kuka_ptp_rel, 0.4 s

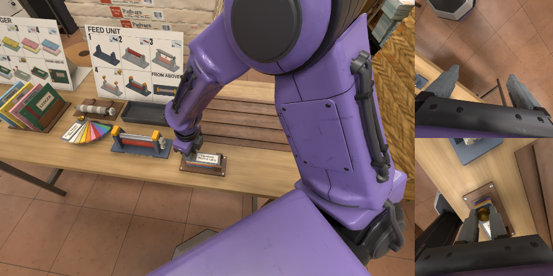R joints 149 -12 17 119 13 -33 167, 411 -117 65, -1 0 -100, 62 -78 -1, 24. L joints 170 -10 -36 119 36 -70 -24, 371 416 253, 0 0 -100, 0 100 0, 94. Torso joints 717. Base. Head -27 56. Camera 113 -32 617, 50 -25 -83, -45 -89 0

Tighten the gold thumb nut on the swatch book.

R: PTP_REL {A1 0.01, A2 -0.04, A3 0.02, A4 0.00, A5 0.03, A6 0.01, A7 0.11}
R: GRIP(39.9)
